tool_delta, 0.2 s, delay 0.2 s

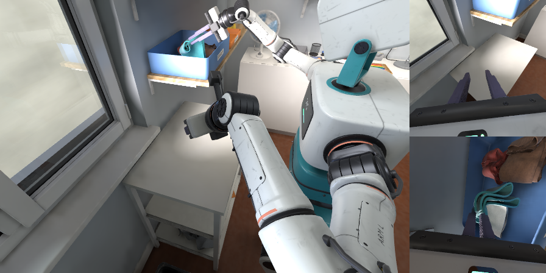R -65 289 1022, -82 50 29, 47 87 -16, 10. L -35 383 475, -35 67 65, 88 0 48, 44. Base. Camera 1545, -2 66 75, 100 2 0

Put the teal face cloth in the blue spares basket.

R494503498497503501496 L500500500 B500500500
